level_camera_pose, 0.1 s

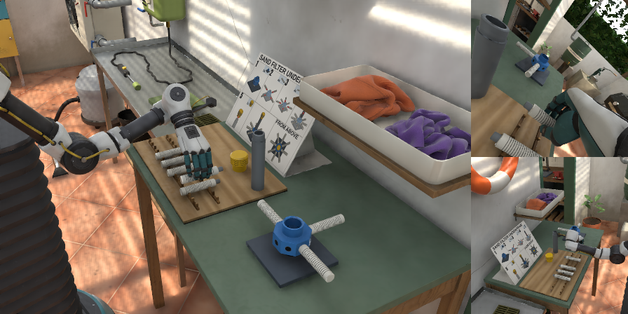R -98 720 1082, 6 99 -15, 47 -16 -87, 18, tips 16 29 124, 21 63 126, 4 63 125, -12 61 122, -28 58 109. Base. Camera 832, 0 53 85, 100 1 0
R476680521506599485547484413018t500500500i500500500m500500500r500500500l500500500 B500500500

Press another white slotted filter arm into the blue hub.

R482680506506599484548483414003t499522492i499486495m500494498r500497499
